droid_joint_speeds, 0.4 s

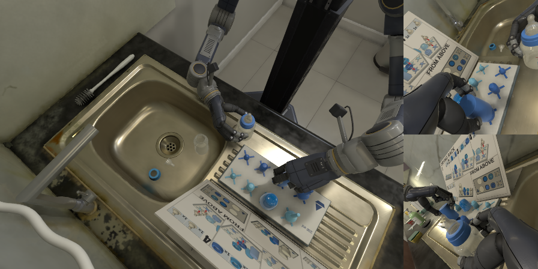R joints 36 18 -60 81 90 -52 1, 443 81 210, -36 90 -26, 93 37 0, 49, tips 15 14 124, 21 78 126, 4 78 125, -12 78 122, -27 73 109. L joints 62 43 -57 98 58 -83 -24, 500 261 240, 1 -3 -100, -82 57 -3, 34, tips 15 -22 124, 23 -72 125, 6 -72 125, -10 -43 56, -22 -42 51. Torso joints 637. Base. Camera 748 197 835, -28 -30 -91, -66 75 -4

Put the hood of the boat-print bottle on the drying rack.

[0.00, 0.00, 0.00, 0.00, 0.00, 0.00, 0.00, 0.65, 0.003, 0.000, 0.000, 0.000, 0.000, 0.000, 0.002, 0.001, -0.002, 0.000, 0.000, 0.000, 0.000, 0.000, 0.000, 0.00, -0.02, -0.01, -0.01, -0.01, 0.01, -0.01, 0.80, 0.000, 0.000, 0.000, 0.000, 0.000, 0.000, 0.000, 0.000, 0.000, 0.000, 0.000, 0.000, 0.000, 0.000, 0.000, 0.000, 0.000, 0.000, 0.000]
